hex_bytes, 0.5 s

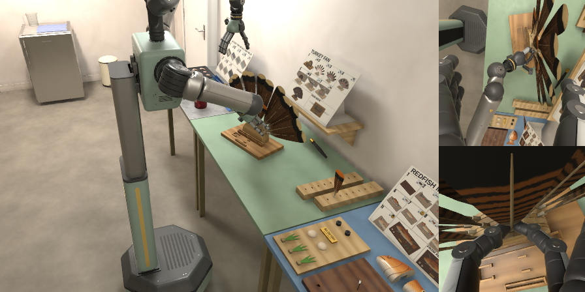R 228 971 1757, 56 69 45, 45 20 -87, 3, tips 0 -11 145, 23 97 134, 0 9 147, -23 96 135. L 89 558 1783, 0 100 -1, 89 1 46, 126, tips 0 76 145, 23 -74 147, 0 -74 147, -23 -74 147. Base. Camera 1120, 1 54 84, 100 -1 0

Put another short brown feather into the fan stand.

7FF7FF7FB800800800F658007E48068007D78208008238078007D1836800800800800800800000800800800800800800800800800800800800800800800
